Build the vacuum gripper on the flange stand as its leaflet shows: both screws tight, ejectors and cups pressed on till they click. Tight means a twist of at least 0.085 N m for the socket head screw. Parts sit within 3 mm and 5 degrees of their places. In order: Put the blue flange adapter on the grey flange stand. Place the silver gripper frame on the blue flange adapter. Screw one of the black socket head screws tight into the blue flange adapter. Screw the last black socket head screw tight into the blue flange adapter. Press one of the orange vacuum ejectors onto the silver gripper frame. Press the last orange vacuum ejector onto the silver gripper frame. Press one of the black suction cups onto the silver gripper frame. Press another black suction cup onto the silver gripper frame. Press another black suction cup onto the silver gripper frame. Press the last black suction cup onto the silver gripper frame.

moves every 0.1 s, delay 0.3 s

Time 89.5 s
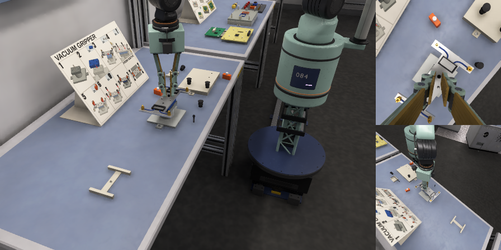C536 R481637500498600500598502521016e557476550

R500500500500460500500
R500500500500460500500
R500500500500460500500
R500500500500461500500
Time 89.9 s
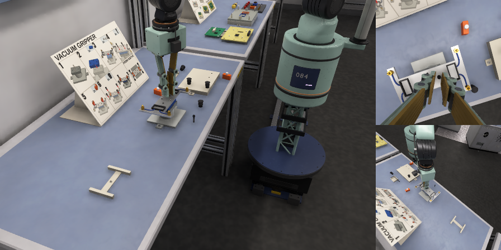C536 R481637500498600499567502574016e557476550

R500500500500460500500
R501500500500460500500
R501501500500465500500
R500503500500480501500
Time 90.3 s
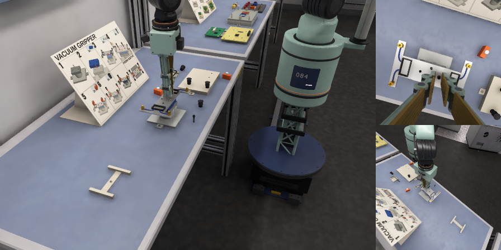C536 R482637500499600498512502599016e557476550

R500505499500494500500
hold
R500501500500501500484
hold
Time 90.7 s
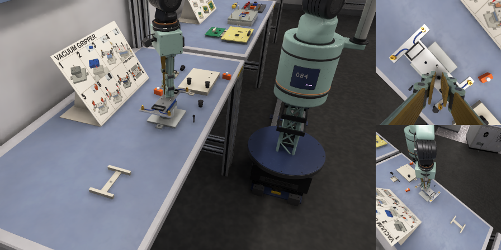C536 R482638500499600498464502593016e557477549

hold
R500500499500500500500
hold
hold
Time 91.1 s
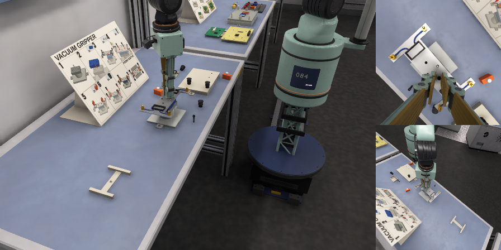C536 R482639500500600498464502593012e557477549

R500500498500504500500
R500500499500519500500
R500500499499533500500
R500499499499539500500
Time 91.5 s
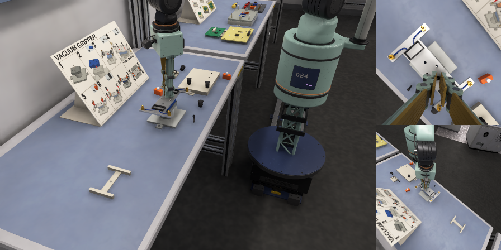C536 R482639501500600498464501593008e556477549

R500499498500541500500
R500499498500541500500
R500499498499540500500
R500499498499540500500
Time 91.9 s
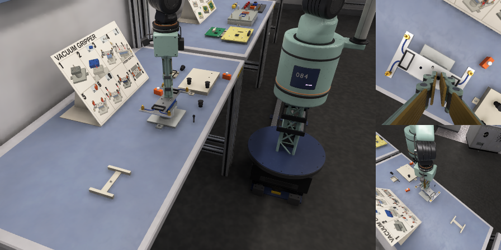C536 R482639501499600498505502600008e556477549

R500499498499541500500
R500499498499540501500
R500499498499540501500
R499499497500540500500
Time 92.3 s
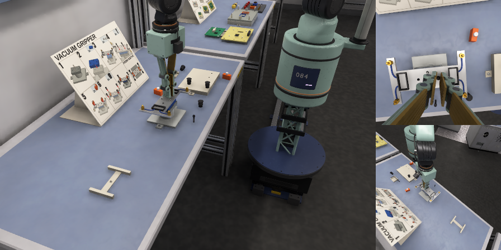C536 R482639501498600500562501578008e556477549

R499499497499541499500
R499499497499540500500
R499499498498540501500
R499499497499541501500
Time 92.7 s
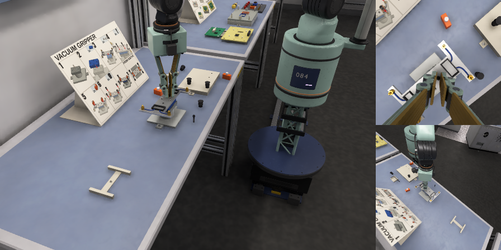C536 R482639501498600501596502528009e557477549

R499499497499541500500
R499499497499540500500
R499499497499540501500
R499499497499541501500
